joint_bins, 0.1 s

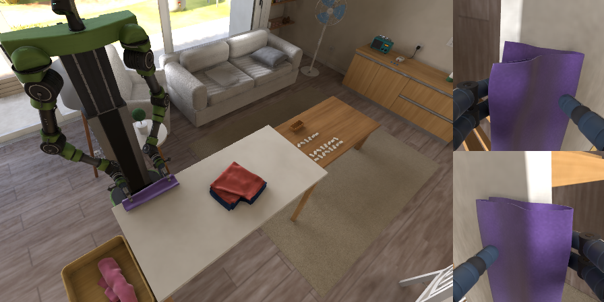R joints -60 -25 73 -108 -65 -45, 342 -129 780, 72 0 -70, -70 0 -72, 61, tips 0 -40 146, 12 39 146, -12 39 146. L joints -53 -27 79 -108 -56 -50, 351 129 789, 67 0 -74, 74 0 67, 61, tips 0 40 146, 12 -39 147, -12 -39 147. Torso joints 756. Base. Camera 1282 -197 2140, -49 45 -75, 62 78 5

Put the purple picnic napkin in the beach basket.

130 126 134 131 132 122 125 128 128 128 128 128 128 128 128 128 132 127 133 132 135 121 125 128 128 128 128 128 128 128 128 128 128 128 128 128
